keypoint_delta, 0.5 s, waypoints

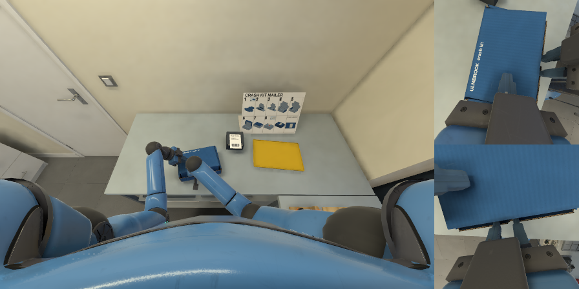R -110 814 302, -3 99 16, 98 0 22, 28. L -183 789 380, 54 83 13, 23 0 -97, 0. Base. Head 0 58. Camera 904, 0 85 53, 100 0 0

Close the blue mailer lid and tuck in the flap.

R506490488501501499501501499 L500502501501500494499500503 B500500500
